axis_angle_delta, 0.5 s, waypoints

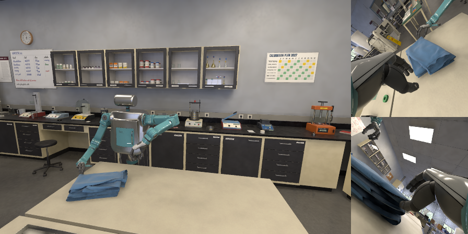R 522 -163 79, 67 58 -46, 35 30 89, 39, tips 15 19 124, 21 73 125, 4 73 125. L 477 310 252, 2 -4 -100, -46 89 -5, 33, tips 15 -23 124, 21 -71 125, 4 -71 125. Base. Camera 1535 863 778, -96 -23 -18, -24 97 1

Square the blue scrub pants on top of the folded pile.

right position: -2.0 -1.4 0.0; rotation: -0.34 0.77 -0.54 1.0; gripper: 3.9; thumb: 0.0 0.1 0.0; index: 0.0 0.0 0.0; middle: 0.0 0.0 0.0
left position: 0.0 0.0 0.0; gripper: 3.3; thumb: 0.0 0.0 0.0; index: 0.0 -0.1 -0.1; middle: 0.0 -0.1 0.0
base: 0.0 0.0 0.0
